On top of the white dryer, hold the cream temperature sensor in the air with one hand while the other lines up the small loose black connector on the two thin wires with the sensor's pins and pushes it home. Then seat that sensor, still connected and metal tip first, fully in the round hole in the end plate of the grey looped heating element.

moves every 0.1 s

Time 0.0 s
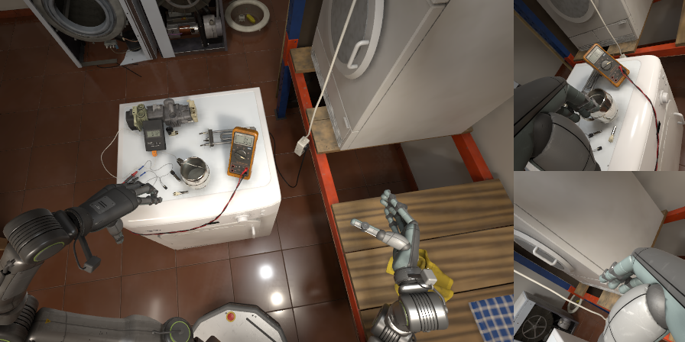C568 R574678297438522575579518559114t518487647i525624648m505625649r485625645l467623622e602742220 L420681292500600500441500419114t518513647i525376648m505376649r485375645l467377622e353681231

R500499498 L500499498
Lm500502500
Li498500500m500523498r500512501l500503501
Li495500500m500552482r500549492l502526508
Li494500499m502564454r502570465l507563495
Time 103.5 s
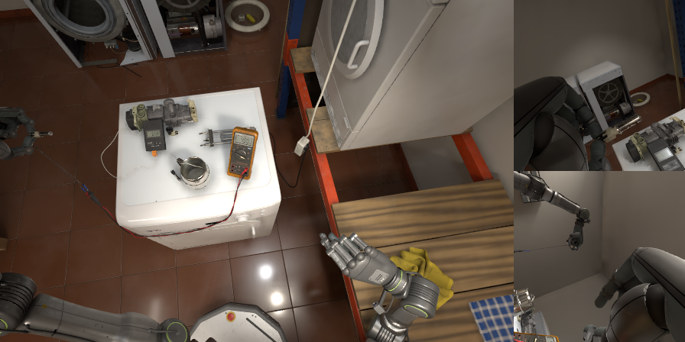C568 R545685279447536576432428487014t518533648i518579649m507552588r488548578l475547571e604759215 L368646335526591533509532406000t520455627i522435629m508447575r488449567l474450561e354673241

L529522528493496497500
L529523527494497498500
L529524525494497498500
L530525525494497499500
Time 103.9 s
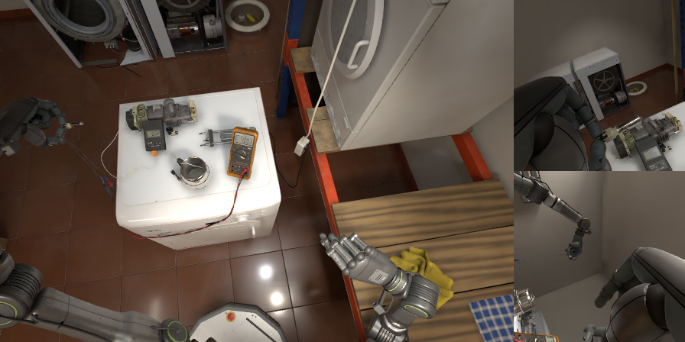C568 R545685279447536577432428487014t518533648i518579649m507552588r488548578l475547571e604759215 L377654344527592526513524404000t520455627i522435629m508447575r488449567l474450561e358671246

L530525525494497499500
L530526524495497499500
L529526524495497499500
L528528523495497499500
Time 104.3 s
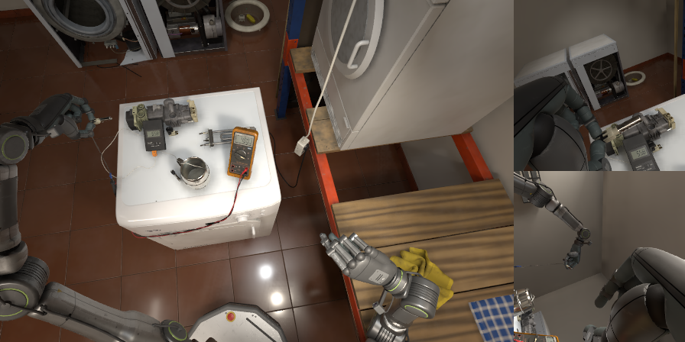C568 R545685279447536577432428487014t518533648i518579649m507552588r488548578l475547571e604759215 L389665354527594519517515403000t520455627i522435629m508447575r488449567l474450561e364669250

L527529522495497499500
L527530521496496499500
L527530520496496499500
L527531519496496499500
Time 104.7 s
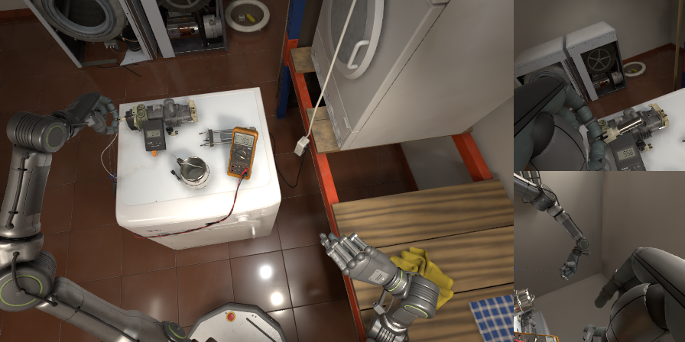C568 R545685279447536577432428487014t518533648i518579649m507552588r488548578l475547571e604759215 L398676363528595514522508403000t520455627i522435629m508447575r488449567l474450561e370666255

L526531519496496499500
L525530519497496500500
L523527517497496500500
L520522514498497500500
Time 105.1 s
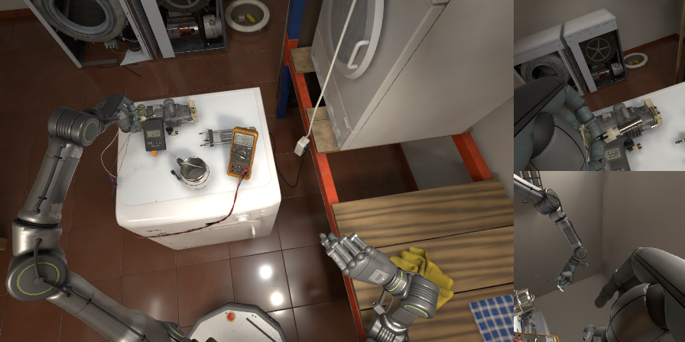C568 R545685279447536577432428487014t518533648i518579649m507552588r488548578l475547571e604759215 L407688370527596511526504404000t520455627i522435629m508447575r488449567l474450561e377664259

L515517510498497499500
L511512507
L506507503
L503502500500500500500
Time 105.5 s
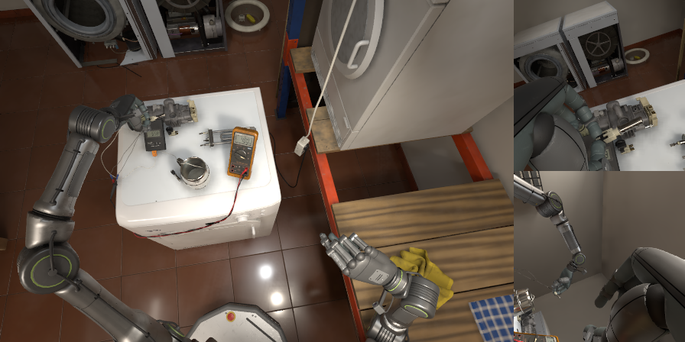C568 R545685279447536576432428487014t518533648i518579649m507552588r488548578l475547571e604759215 L412693373528596509529501404000t520455627i522435629m508447575r488449567l474450561e382663262

hold
L500498498
hold
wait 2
R500497499
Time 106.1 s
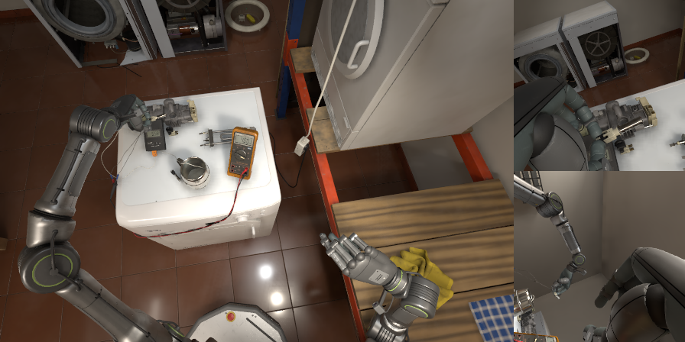C568 R545685279447536576432428487014t518533648i518579649m507552588r488548578l475547571e604759215 L412693374527596509529501404000t520455627i522435629m508447575r488449567l474450561e382663262

R500495499e499496501 Le501497502
R500493498
R500492498e499493500 L500499498e498495502
R500491498e499492500 Le497494502
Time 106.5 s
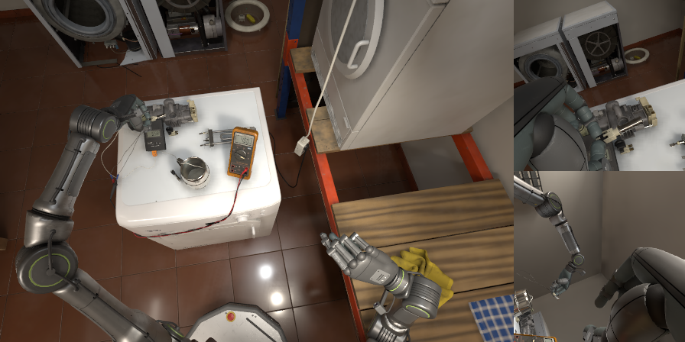C568 R545683279447536576432428487014t518533648i518579649m507552588r488548578l475547571e604758215 L412693373527596509529501404000t520455627i522435629m508447575r488449567l474450561e381662262

R500489499e499490500 Le495493502
R500488498e499489501 Le495493503
R500487498e499488500 Le494492503
R501485498e499486500 Le494491503
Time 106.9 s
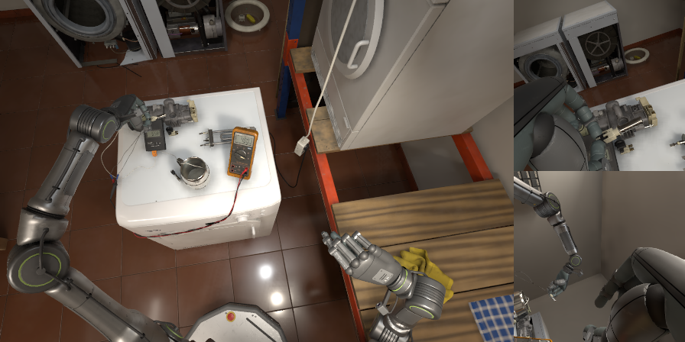C568 R545679279447536576432428487014t518533648i518579649m507552588r488548578l475547571e604754215 L412693374527596509529501404000t520455627i522435629m508447575r488449567l474450561e378660262

R501484498e499484501 Le493491503
R500482498e499483501 Le493491504
R500481499e499482501 Le492490504
R500479499e499480501 L500499498e491489504
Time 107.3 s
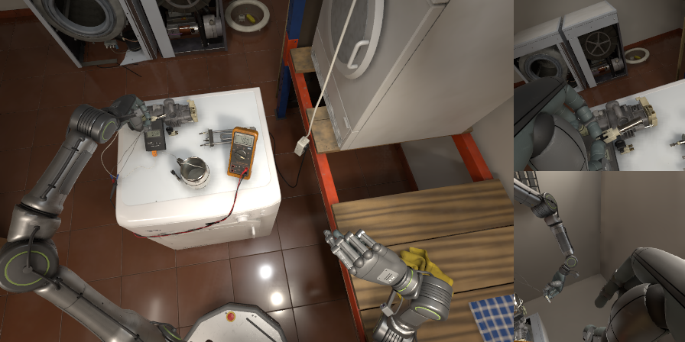C568 R545674279447536576432428487014t518533648i518579649m507552588r488548578l475547571e604748215 L412693374527596509529501404000t520455627i522435629m508447575r488449567l474450561e375657262

R500478498e499479501 Le490489505
R500477498e499478501 Le491489505
R500476498e499477501 Le491489505
R500476499e499476501 Le491489505
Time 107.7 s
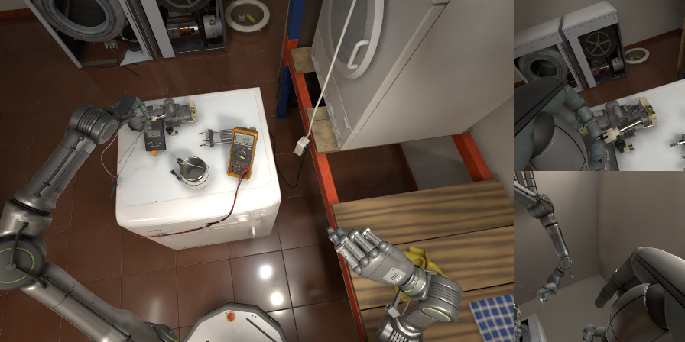C568 R545665279447536576432428487014t518533648i518579649m507552588r488548578l475547571e604740215 L412693374527596509529501404000t520455627i522435629m508447575r488449567l474450561e370653264

R500474498e499475501 Le491489506
R500474498e499475501 Le491489506
R501472498e499474501 Le491489506
R501472498e499473501 Le491489506
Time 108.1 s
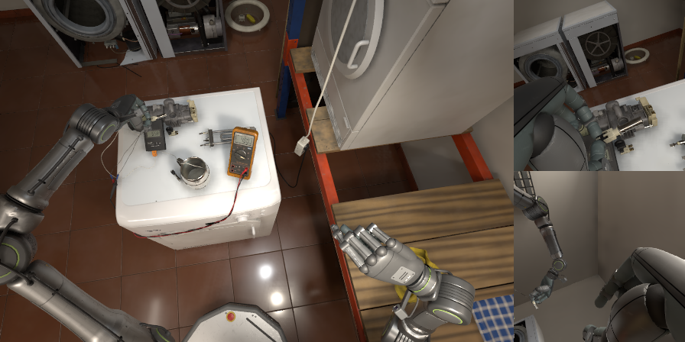C568 R545655279447536576432428487014t518533648i518579649m507552588r488548578l475547571e605731215 L412693374527596509529501404000t520455627i522435629m508447575r488449567l474450561e366650265

R500471498e499472501 Le491489506
R500471498e499472502 Le492489507
R500473498e499474501 Le492490506
R500474498e499475501 Le493490506
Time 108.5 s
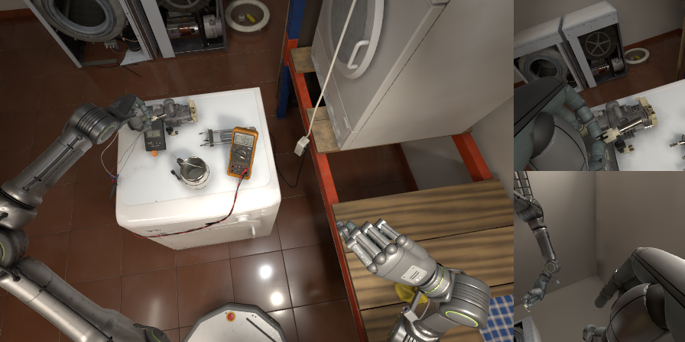C568 R545647279447536576432428487014t518533648i518579649m507552588r488548578l475547571e605721215 L412693374527596509529501404000t520455627i522435629m508447575r488449567l474450561e362647267

R500475499e499476501 Le493490506
R500474499e498475501 Le493490506
R500473498e499474501 Le493490506
R500473498e499474501 L499499497e494490506
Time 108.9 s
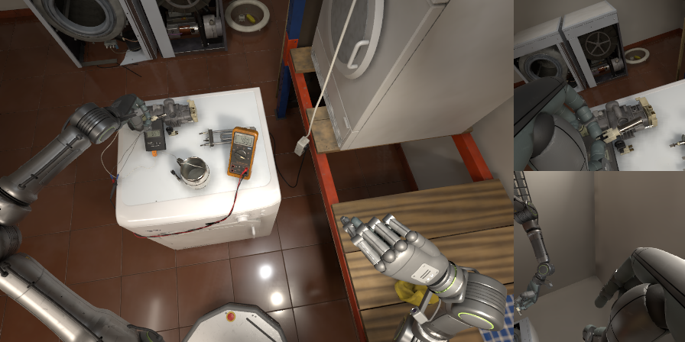C568 R545637279447536576432428487014t518533648i518579649m507552588r488548578l475547571e605712215 L412693374527596509529501404000t520455627i522435629m508447575r488449567l474450561e358645269

R501474498e499475501 Le494491506
R501475498e499475501 Le495490506
R501475498e499475501 Le495490505
R500474498e497475500 Le495483505
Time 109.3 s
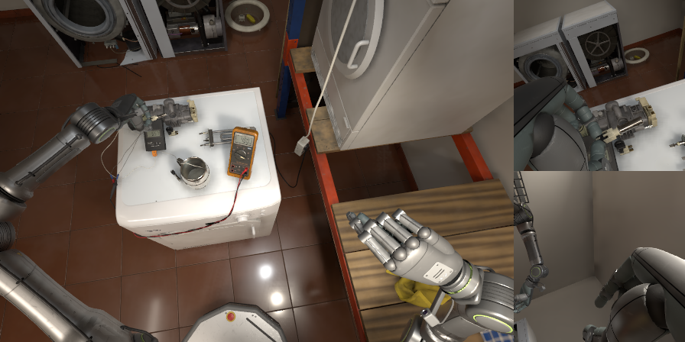C568 R545628279447536576432428487014t518533648i518579649m507552588r488548578l475547571e605703215 L412694374527596509529501404000t520455627i522435629m508447575r488449567l474450561e355643271

R500483498e498484501 Le498491503
R500482498500500500500e498483501 Le498487503
Re497489500 Le499482502
Le500486501
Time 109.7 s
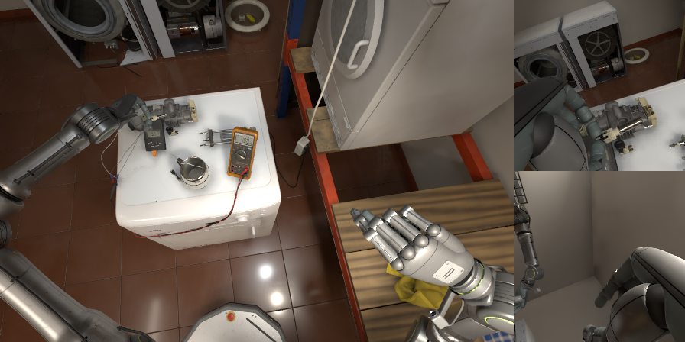C568 R545623279447537576432428487014t518533648i518579649m507552588r488548578l475547571e605697215 L412694374527596509529501404000t520455627i522435629m508447575r488449567l474450561e354641272

Re498499500 Le500492501
Le500486501
Le500486501
Le500486501
Le500486501
Le500486501
Le500486501
Le500486501
Le500486501
Le500486501
Le500486501
Le500486501
Le500486501
Le500486501
Le500486501
Le500486501
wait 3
L498498496
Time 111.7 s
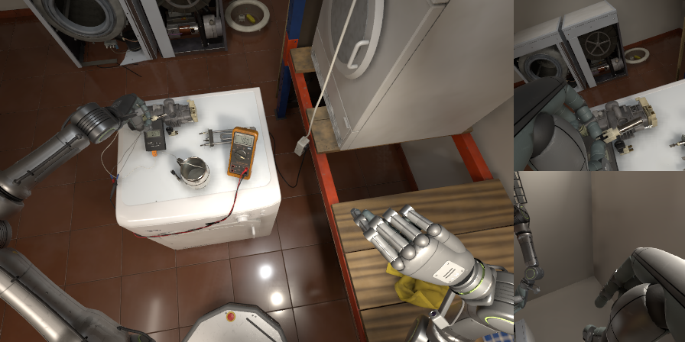C568 R545623279447536576432428487014t518533648i518579649m507552588r488548578l475547571e605697216 L412694374527596509529501404000t520455627i522435629m508447575r488449567l474450561e354641272

L497498496
L496498497
L495497498501500501500e497509502
L494497498e496513503
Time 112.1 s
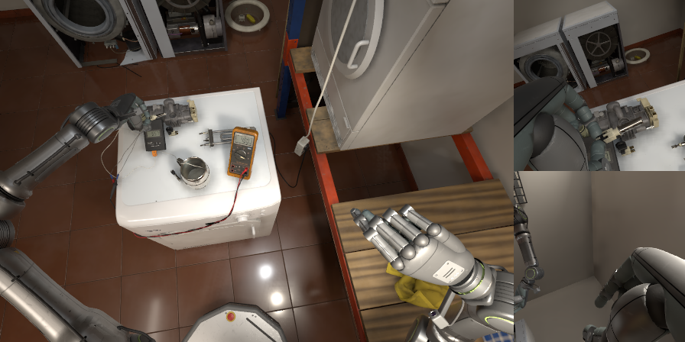C568 R545623279447536576432428487014t518533648i518579649m507552588r488548578l475547571e605697216 L411693375527596510529502404000t520455627i522435629m508447575r488449567l474450561e353644273

L494497498501500502500e495520505
L494498499501500502500e494525507
L494498500501500502500e495530510
L496499500501500502500
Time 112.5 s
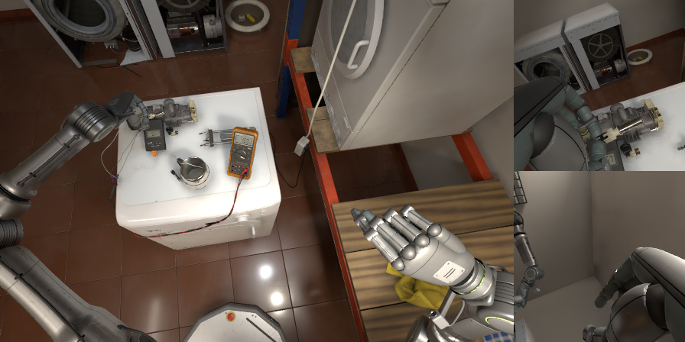C568 R545622279447536576432428487014t518533648i518579649m507552588r488548578l475547571e605697216 L410693376525596511529503404000t520455627i522435629m508447575r488449567l474450561e352651274

L498499501
L501499502500500502500
L504498502500500502500
L507499503
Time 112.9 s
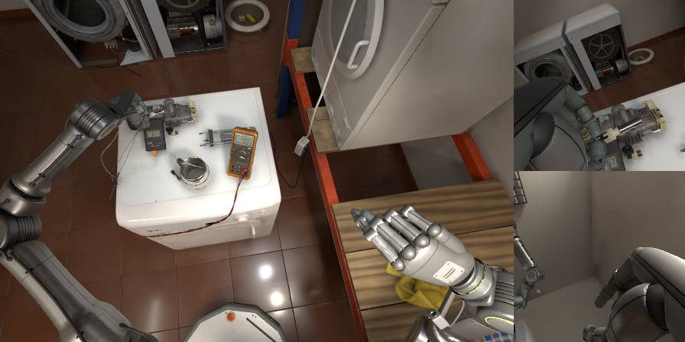C568 R545623279447536576432428487014t518533648i518579649m507552588r488548578l475547571e605697216 L410693377523597511528504404000t520455627i522435629m508447575r488449567l474450561e352662279

L510498503500500502500
L512497502
L514496502
L515496502500500501500
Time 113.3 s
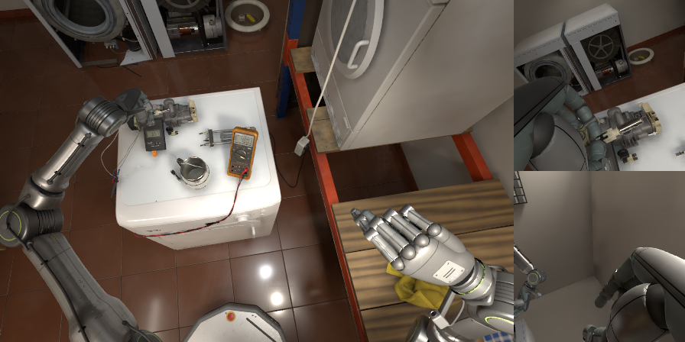C568 R545623279447536576432428487014t518533648i518579649m507552588r488548578l475547571e605697216 L414692379521597511528504404000t520455627i522435629m508447575r488449567l474450561e356673286

L515496501
L515496501499501501500
L514495500
L512496499499500501500
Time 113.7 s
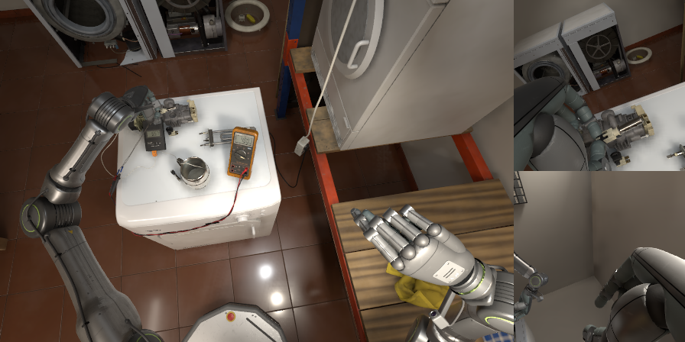C568 R545623279447536576432428487014t518533648i518579649m507552588r488548578l475547571e605697216 L419691380520597509528503404000t520455627i522435629m508447575r488449567l474450561e363680293

L509496499500500501500
L506497498
L503497498
hold
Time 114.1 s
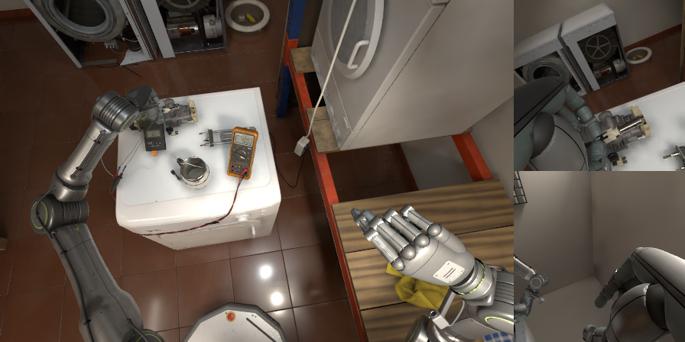C568 R545623279447536576432428487014t518533648i518579649m507552588r488548578l475547571e605697216 L421691380520598509528504404000t520455627i522435629m508447575r488449567l474450561e366683295

hold
hold
hold
R500498498 L500499499
R500496498e498498501 Le503503502
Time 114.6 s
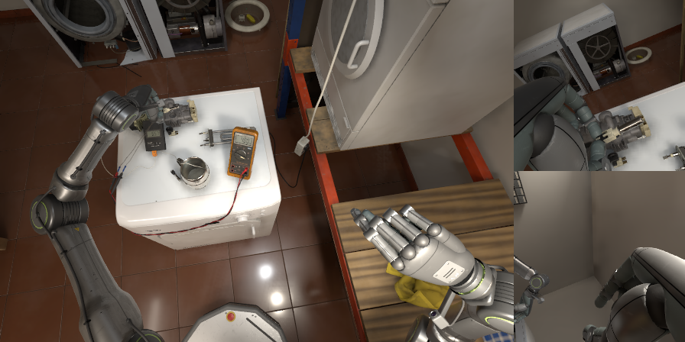C568 R545622279447536576432428487014t518533648i518579649m507552588r488548578l475547571e605697216 L421691380520598509528503404000t520455627i522435629m508447575r488449567l474450561e366683295

R500493498e498494501 Le502500501
R501490498e498491501 L500499498e501497500
R500487498e498489501 Le500496500
R500485498e498487501 Le499495499
